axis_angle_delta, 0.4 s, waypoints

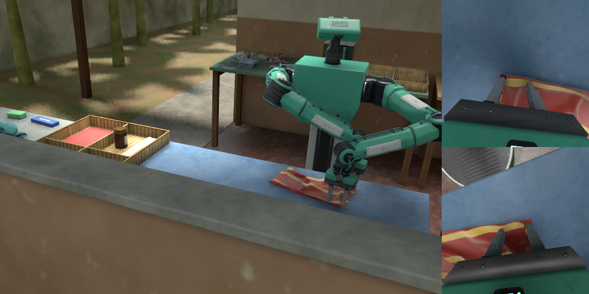R 438 191 26, -1 -2 -100, 13 99 -2, 45. L 590 170 25, -1 -1 -100, -13 -99 1, 45. Base. Camera 2111 305 903, -84 -35 -41, -40 92 2

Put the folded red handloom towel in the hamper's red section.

right position: -0.1 0.0 -1.0; rotation: 0.98 -0.11 0.18 0.1
left position: 0.0 0.0 -1.1
base: 0.0 0.0 0.0
